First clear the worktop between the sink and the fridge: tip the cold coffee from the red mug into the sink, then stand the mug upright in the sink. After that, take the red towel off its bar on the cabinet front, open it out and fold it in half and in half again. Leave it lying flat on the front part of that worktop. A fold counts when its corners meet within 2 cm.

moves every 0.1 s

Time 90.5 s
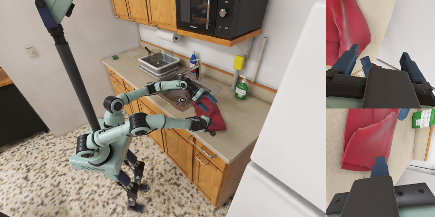C540 R561696439559557557541418540000e461633383 L564678457567550444538413469094e461671521

L504503488
hold
hold
hold
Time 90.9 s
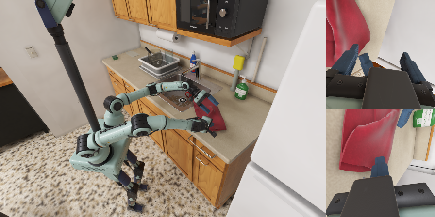C540 R562697439559557557541418539000e462635384 L565679454565550443537413467094e463672519

R500501500 L499502506500498501500
R500503500 L499505513500495501500
R500506500 L497509524501490502500
R500509500 L496512531501487502500
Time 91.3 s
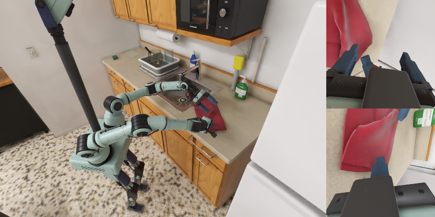C540 R562699439559557557541418540000e462636383 L565681459568551447541414469094e461672521

R500510500 L496515534501485502500
R500511500 L497518532501486501500e485504514
R500511500 L499521524501488501500
R500511500 L500523517501491501500
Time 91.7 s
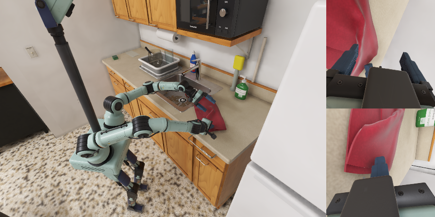C540 R562702439559557557541418539000e462638383 L564687468575553459546415475094e456672526

R500508500 L501521510
L501518505500497500500
R500503500 L501514502
R500502500 L500509501
